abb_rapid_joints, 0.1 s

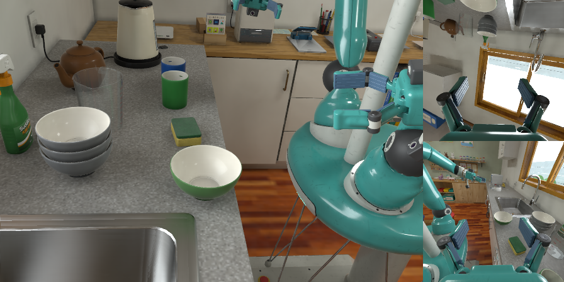R joints 21 -6 117 62 92 55, 353 -154 305, 14 99 -9, 99 -12 12, 96. L joints 63 -30 129 72 76 73, 340 343 301, 91 -35 -22, 33 94 -11, 95. Torso joints 505. Camera 566 789 513, -11 -84 -54, -99 9 7
T_ROB_R: MoveAbsJ [21.3,-5.6,117.4,62.2,91.5,55.2], vmax, fine, tool0;
T_ROB_R: g_MoveTo 96.0;
T_ROB_L: MoveAbsJ [62.7,-30.5,128.6,72.4,76.2,72.8], vmax, fine, tool0;
T_ROB_L: g_MoveTo 95.2;
Set_torso [505.0];

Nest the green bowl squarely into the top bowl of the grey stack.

T_ROB_L: MoveAbsJ [52.5,-27.8,125.2,63.3,72.1,78.2], vmax, fine, tool0;
T_ROB_L: g_MoveTo 81.3;
